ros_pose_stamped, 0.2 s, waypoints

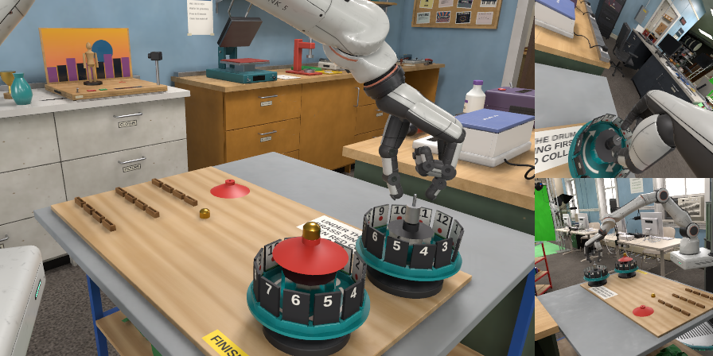R 807 83 190, -1 0 -100, 96 -29 0, 23, tips 21 36 176, 21 97 178, 9 62 104, -14 56 92, -31 55 85. Base. Camera 335 -515 465, 29 89 -34, 95 -31 2
pose: {position: {x: 0.8071, y: 0.0832, z: 0.1901}, orientation: {x: 0.804, y: 0.594, z: -0.004, w: 0.000}}
gripper: {position: 0.0228}
thumb: {thumb_x: 0.0206, thumb_y: 0.0356, thumb_z: 0.1761}
index: {index_x: 0.0214, index_y: 0.0972, index_z: 0.1777}
middle: {middle_x: 0.0089, middle_y: 0.0621, middle_z: 0.1041}
ring: {ring_x: -0.0136, ring_y: 0.0556, ring_z: 0.0918}
little: {little_x: -0.0305, little_y: 0.0551, little_z: 0.0847}
base: {forward: 0.0000, left: 0.0000, turn_left: 0.000}

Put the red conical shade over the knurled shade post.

pose: {position: {x: 0.7895, y: 0.1249, z: 0.1888}, orientation: {x: 0.802, y: 0.598, z: -0.005, w: 0.000}}
gripper: {position: 0.0226}
thumb: {thumb_x: 0.0206, thumb_y: 0.0349, thumb_z: 0.1761}
index: {index_x: 0.0211, index_y: 0.0966, index_z: 0.1775}
middle: {middle_x: 0.0089, middle_y: 0.0620, middle_z: 0.1053}
ring: {ring_x: -0.0136, ring_y: 0.0563, ring_z: 0.0931}
little: {little_x: -0.0302, little_y: 0.0553, little_z: 0.0842}
base: {forward: -0.0002, left: 0.0001, turn_left: 0.000}
